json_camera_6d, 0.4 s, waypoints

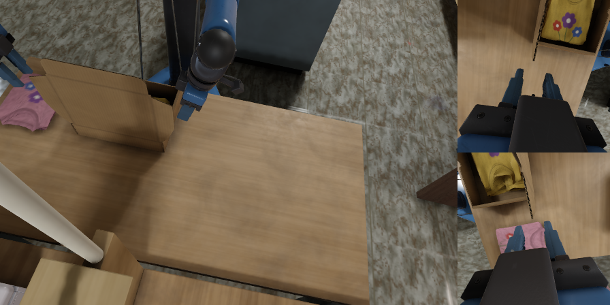R -533 -196 800, 20 52 83, -17 85 -49, 36. L -110 -112 800, -38 41 83, 17 -85 50, 36. Base. Camera 901, 10 -49 -87
{"right": {"position": [-0.533, -0.196, 0.800], "rotation": [0.966, 0.043, -0.255, -0.168, 0.853, -0.495], "gripper": 0.036}, "left": {"position": [-0.110, -0.112, 0.800], "rotation": [-0.908, -0.331, -0.257, 0.169, -0.850, 0.499], "gripper": 0.036}, "base": [0.000, 0.000, 0.000]}

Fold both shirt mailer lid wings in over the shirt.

{"right": {"position": [-0.522, -0.193, 0.800], "rotation": [0.966, 0.043, -0.255, -0.169, 0.853, -0.494], "gripper": 0.030}, "left": {"position": [-0.122, -0.112, 0.800], "rotation": [-0.908, -0.331, -0.257, 0.169, -0.850, 0.499], "gripper": 0.030}, "base": [0.000, 0.000, 0.000]}
